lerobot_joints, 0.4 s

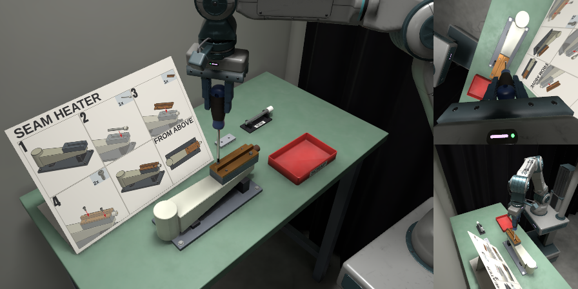R joints -17 26 36 68 -15 91 -78, 473 341 274, 0 0 -100, 78 62 0, 31. Torso joints 430. Camera -62 712 730, 62 -43 -66, -57 -82 -1
{"j1.pos": -17.4, "j2.pos": 26.4, "j3.pos": 35.7, "j4.pos": 67.5, "j5.pos": -15.1, "j6.pos": 90.6, "j7.pos": -78.3, "grip.pos": 29, "t1.pos": 430.3}

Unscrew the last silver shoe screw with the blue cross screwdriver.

{"j1.pos": -11.6, "j2.pos": 29.1, "j3.pos": 46.6, "j4.pos": 67.5, "j5.pos": -20.6, "j6.pos": 91.5, "j7.pos": -130.6, "grip.pos": 20, "t1.pos": 430.1}
